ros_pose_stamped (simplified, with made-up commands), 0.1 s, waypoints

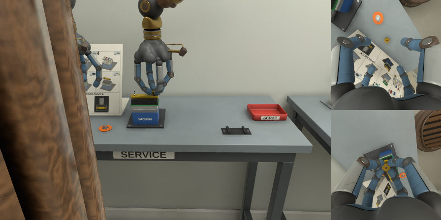R 637 -253 139, 0 0 -100, -27 96 0, 21, tips 0 -20 178, 21 -1 178, 0 21 178, -20 -1 177. L 674 28 165, 0 0 -100, -99 13 0, 115, tips 0 67 179, 67 0 178, 0 -67 179, -67 0 179. Base. Camera -231 -221 465, 90 -7 -43, -9 -100 -2
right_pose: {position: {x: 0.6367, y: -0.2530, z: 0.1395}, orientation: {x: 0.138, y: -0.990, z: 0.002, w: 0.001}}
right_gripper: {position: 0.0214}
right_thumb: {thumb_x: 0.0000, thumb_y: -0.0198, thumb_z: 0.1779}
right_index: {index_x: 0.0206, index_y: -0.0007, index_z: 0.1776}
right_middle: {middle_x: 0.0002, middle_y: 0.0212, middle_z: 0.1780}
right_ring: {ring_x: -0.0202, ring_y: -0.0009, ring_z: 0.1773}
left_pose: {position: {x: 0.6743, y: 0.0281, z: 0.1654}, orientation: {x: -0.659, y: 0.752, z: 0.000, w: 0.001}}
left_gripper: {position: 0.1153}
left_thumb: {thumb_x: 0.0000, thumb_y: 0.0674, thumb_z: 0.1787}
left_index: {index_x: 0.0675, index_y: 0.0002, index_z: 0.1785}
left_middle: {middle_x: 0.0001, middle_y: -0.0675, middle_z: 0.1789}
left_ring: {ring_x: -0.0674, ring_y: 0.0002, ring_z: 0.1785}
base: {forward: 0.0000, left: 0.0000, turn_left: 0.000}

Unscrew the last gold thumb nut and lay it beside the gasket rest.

right_pose: {position: {x: 0.6358, y: -0.2517, z: 0.1410}, orientation: {x: 0.248, y: -0.969, z: 0.001, w: 0.000}}
right_gripper: {position: 0.0071}
right_thumb: {thumb_x: 0.0000, thumb_y: -0.0028, thumb_z: 0.1678}
right_index: {index_x: -0.0042, index_y: 0.0004, index_z: 0.1618}
right_middle: {middle_x: 0.0003, middle_y: -0.0062, middle_z: 0.1612}
right_ring: {ring_x: 0.0035, ring_y: 0.0034, ring_z: 0.1625}
left_pose: {position: {x: 0.6740, y: 0.0284, z: 0.1653}, orientation: {x: -0.659, y: 0.752, z: 0.000, w: 0.001}}
left_gripper: {position: 0.1159}
left_thumb: {thumb_x: 0.0000, thumb_y: 0.0681, thumb_z: 0.1787}
left_index: {index_x: 0.0678, index_y: 0.0002, index_z: 0.1785}
left_middle: {middle_x: 0.0001, middle_y: -0.0679, middle_z: 0.1789}
left_ring: {ring_x: -0.0678, ring_y: 0.0002, ring_z: 0.1786}
base: {forward: -0.0001, left: -0.0004, turn_left: 0.000}
